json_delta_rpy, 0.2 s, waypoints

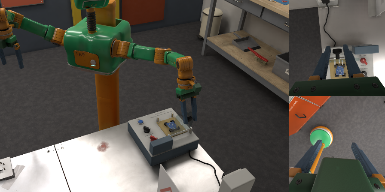R 347 -252 284, 0 0 -100, 0 -100 0, 80. L 352 565 213, 26 27 -93, 71 -70 -1, 33. Camera 1234 626 986, -76 -22 -61, -31 95 4

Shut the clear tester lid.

{"right": {"position": {"x": 0.0, "y": 0.1, "z": -0.1}, "rotation": {"roll": 0.0, "pitch": -0.1, "yaw": 0.0}}, "left": {"position": {"x": -0.1, "y": 0.0, "z": 0.2}, "grip": 0.37}}
